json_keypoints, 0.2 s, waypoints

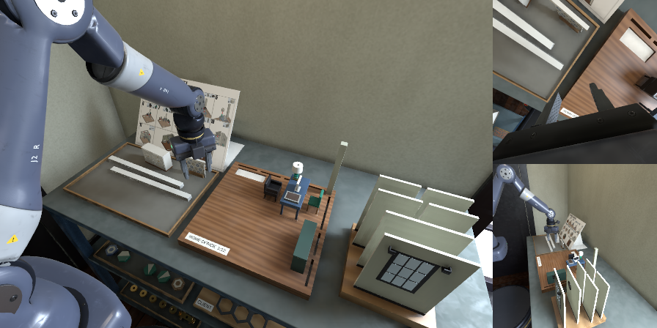R 530 -36 152, 0 -1 -100, 76 -65 1, 58. Base. Camera 56 -373 660, 71 28 -65, 37 -93 1
{"arm": {"points": [530.0, -35.2, 271.7, 501.1, -10.4, 151.4, 559.8, -61.2, 151.9]}, "base": [0.0, 0.0, 0.000]}

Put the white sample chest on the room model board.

{"arm": {"points": [543.7, 14.0, 275.0, 511.3, 35.8, 155.1, 575.8, -7.5, 154.9]}}
